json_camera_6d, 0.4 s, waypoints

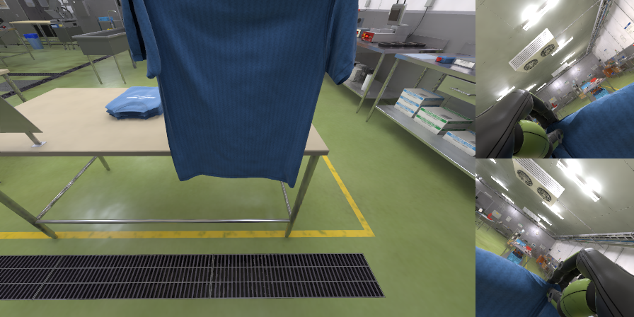R 198 -360 333, 0 3 100, 0 -100 3, 0, tips 16 46 121, 23 59 126, 4 57 125, -13 52 122, -28 54 110. L -193 -360 336, 0 3 100, -1 100 -3, 0, tips 17 -47 121, 19 -62 126, 5 -57 125, -12 -53 122, -28 -56 109. Base. Head 0 40. Camera 1252, 0 -76 -64
{"right": {"position": [0.198, -0.360, 0.333], "rotation": [-1.000, -0.003, 0.003, 0.003, -1.000, 0.026], "gripper": 0.000, "thumb": [0.016, 0.046, 0.121], "index": [0.023, 0.059, 0.126], "middle": [0.004, 0.057, 0.125], "ring": [-0.013, 0.052, 0.122], "little": [-0.028, 0.054, 0.110]}, "left": {"position": [-0.193, -0.360, 0.336], "rotation": [1.000, 0.007, 0.000, -0.007, 1.000, -0.030], "gripper": 0.000, "thumb": [0.017, -0.047, 0.121], "index": [0.019, -0.062, 0.126], "middle": [0.005, -0.057, 0.125], "ring": [-0.012, -0.053, 0.122], "little": [-0.028, -0.056, 0.109]}, "base": [0.000, 0.000, 0.000], "head": [-0.001, 0.698]}

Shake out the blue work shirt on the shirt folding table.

{"right": {"position": [0.197, -0.306, 0.380], "rotation": [-1.000, -0.003, 0.003, 0.003, -1.000, 0.027], "gripper": 0.000, "thumb": [0.019, 0.068, 0.110], "index": [0.020, 0.040, 0.118], "middle": [0.004, 0.050, 0.122], "ring": [-0.013, 0.053, 0.122], "little": [-0.028, 0.054, 0.110]}, "left": {"position": [-0.194, -0.307, 0.382], "rotation": [1.000, 0.007, 0.000, -0.007, 1.000, -0.030], "gripper": 0.000, "thumb": [0.019, -0.068, 0.110], "index": [0.020, -0.044, 0.119], "middle": [0.004, -0.051, 0.122], "ring": [-0.012, -0.054, 0.122], "little": [-0.028, -0.057, 0.109]}, "base": [-0.001, 0.000, 0.000], "head": [-0.001, 0.698]}
